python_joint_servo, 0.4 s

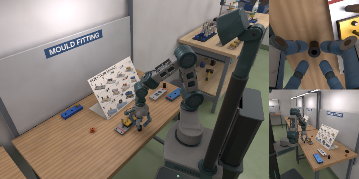R joints 76 -107 9 128 0 43 109, 361 -8 910, 1 1 -100, 20 -98 -1, 39, tips 0 -30 157, 29 0 157, 0 29 157, -29 0 157. Torso joints 589. Base. Camera 42 817 1819, 32 -74 -59, -92 -39 -1
arm.servo_j([1.333, -1.863, 0.155, 2.228, -0.002, 0.744, 1.900])
arm.gripper.move(0.039)
arm.move_thumb(0.000, -0.030, 0.157)
arm.move_index(0.029, 0.000, 0.157)
arm.move_middle(0.000, 0.029, 0.157)
arm.move_ring(-0.029, 0.000, 0.157)
torso.move(0.589)
base.move(0.000, 0.000, 0.000)

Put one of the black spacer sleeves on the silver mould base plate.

arm.servo_j([1.325, -1.849, 0.209, 2.240, -0.006, 0.686, 1.899])
arm.gripper.move(0.033)
arm.move_thumb(0.000, -0.027, 0.156)
arm.move_index(0.024, 0.000, 0.156)
arm.move_middle(0.000, 0.024, 0.156)
arm.move_ring(-0.024, 0.000, 0.156)
